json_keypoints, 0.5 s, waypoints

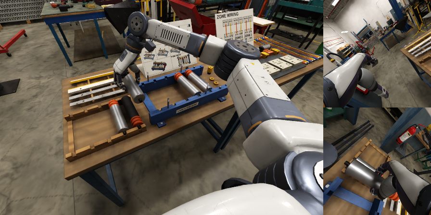R 599 -136 181, 0 -14 -99, 0 99 -14, 41, tips 15 18 124, 24 74 125, 6 74 125, -10 42 56, -22 41 51. L 441 395 373, 42 0 -91, -91 0 -42, 96, tips 15 12 123, 21 -106 124, 4 -106 125, -13 -107 122, -28 -104 102. Base. Camera 122 -37 534, 61 -31 -72, -45 -89 0
{"right": {"points": [598.3, -119.3, 299.8, 598.7, -165.9, 185.1, 598.4, -105.5, 176.7], "thumb": [14.8, 18.0, 124.2], "index": [23.8, 74.0, 125.3], "middle": [6.2, 74.1, 125.0], "ring": [-9.9, 42.2, 56.0], "little": [-21.7, 41.4, 51.2]}, "left": {"points": [390.9, 394.9, 481.5, 388.8, 394.9, 348.2, 494.0, 394.7, 397.1], "thumb": [15.0, 12.0, 123.1], "index": [21.1, -105.7, 124.2], "middle": [4.0, -106.2, 125.3], "ring": [-12.6, -106.9, 121.5], "little": [-28.2, -104.4, 102.2]}, "base": [0.0, 0.0, 0.000]}

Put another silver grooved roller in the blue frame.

{"right": {"points": [610.6, -262.2, 289.6, 610.8, -301.8, 174.0, 610.7, -256.1, 167.5], "thumb": [18.1, 53.0, 113.9], "index": [21.5, 56.4, 121.0], "middle": [5.5, 56.5, 118.9], "ring": [-10.0, 42.4, 55.6], "little": [-21.3, 41.4, 51.3]}, "left": {"points": [390.5, 395.5, 482.8, 388.7, 395.4, 349.6, 493.8, 395.2, 398.6]}, "base": [0.0, -0.2, 0.000]}
